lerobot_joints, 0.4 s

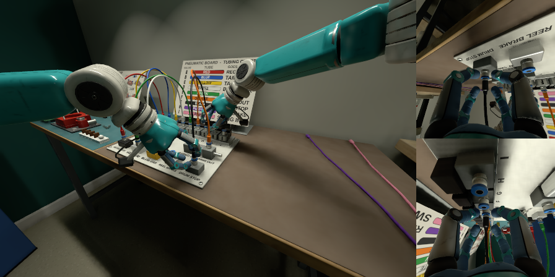R joints 84 17 -90 37 122 -39 -79, 675 -7 78, 36 53 -77, -28 85 45, 34, tips 0 -23 123, 22 0 123, 0 24 123, -24 0 124. L joints 53 42 -60 109 57 -55 -31, 468 49 61, 32 -56 -77, 34 82 -45, 33, tips 0 22 123, 22 0 123, 0 -24 123, -24 0 124. Torso joints 484. Base. Head 0 25. Camera 169 0 249, 91 0 -42, 0 -100 0
{"right_j1.pos": 84.2, "right_j2.pos": 16.8, "right_j3.pos": -89.9, "right_j4.pos": 36.8, "right_j5.pos": 121.5, "right_j6.pos": -38.6, "right_j7.pos": -78.7, "right_grip.pos": 27, "right_thumb_x.pos": 0.0, "right_thumb_y.pos": -22.7, "right_thumb_z.pos": 123.0, "right_index_x.pos": 22.4, "right_index_y.pos": 0.0, "right_index_z.pos": 123.1, "right_middle_x.pos": 0.0, "right_middle_y.pos": 24.3, "right_middle_z.pos": 123.5, "right_ring_x.pos": -23.8, "right_ring_y.pos": 0.0, "right_ring_z.pos": 123.5, "left_j1.pos": 53.0, "left_j2.pos": 41.9, "left_j3.pos": -60.3, "left_j4.pos": 109.2, "left_j5.pos": 56.8, "left_j6.pos": -54.7, "left_j7.pos": -30.9, "left_grip.pos": 27, "left_thumb_x.pos": 0.0, "left_thumb_y.pos": 22.5, "left_thumb_z.pos": 123.0, "left_index_x.pos": 22.3, "left_index_y.pos": 0.0, "left_index_z.pos": 123.2, "left_middle_x.pos": 0.0, "left_middle_y.pos": -24.3, "left_middle_z.pos": 123.5, "left_ring_x.pos": -23.8, "left_ring_y.pos": 0.0, "left_ring_z.pos": 123.5, "t1.pos": 484.5, "forward.pos": 0.0, "left.pos": 0.0, "turn_left.pos": 0.0, "pan.pos": -0.1, "tilt.pos": 25.1}

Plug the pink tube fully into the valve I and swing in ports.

{"right_j1.pos": 84.6, "right_j2.pos": 18.5, "right_j3.pos": -90.4, "right_j4.pos": 39.6, "right_j5.pos": 121.0, "right_j6.pos": -38.0, "right_j7.pos": -77.2, "right_grip.pos": 25, "right_thumb_x.pos": 0.0, "right_thumb_y.pos": -22.0, "right_thumb_z.pos": 123.2, "right_index_x.pos": 22.6, "right_index_y.pos": 0.0, "right_index_z.pos": 123.1, "right_middle_x.pos": 0.0, "right_middle_y.pos": 23.0, "right_middle_z.pos": 123.3, "right_ring_x.pos": -23.3, "right_ring_y.pos": 0.0, "right_ring_z.pos": 123.5, "left_j1.pos": 53.1, "left_j2.pos": 42.7, "left_j3.pos": -60.0, "left_j4.pos": 110.2, "left_j5.pos": 57.1, "left_j6.pos": -55.1, "left_j7.pos": -30.6, "left_grip.pos": 25, "left_thumb_x.pos": 0.0, "left_thumb_y.pos": 23.0, "left_thumb_z.pos": 123.5, "left_index_x.pos": 23.0, "left_index_y.pos": 0.0, "left_index_z.pos": 123.4, "left_middle_x.pos": 0.0, "left_middle_y.pos": -23.3, "left_middle_z.pos": 123.4, "left_ring_x.pos": -23.4, "left_ring_y.pos": 0.0, "left_ring_z.pos": 123.5, "t1.pos": 484.5, "forward.pos": -0.2, "left.pos": 0.0, "turn_left.pos": 0.0, "pan.pos": -0.1, "tilt.pos": 25.1}
